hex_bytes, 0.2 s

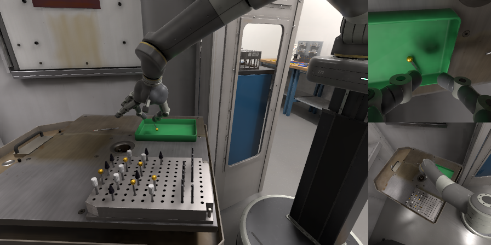R -133 284 688, -18 87 45, -97 -23 4, 20, tips 0 -23 176, 30 112 167, 0 21 178, -30 110 168. Base. Camera 359, 0 41 91, 100 0 0

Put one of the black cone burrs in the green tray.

8ED7EC6918559D47F3D768008008008008337D08008008008008677AF800800800
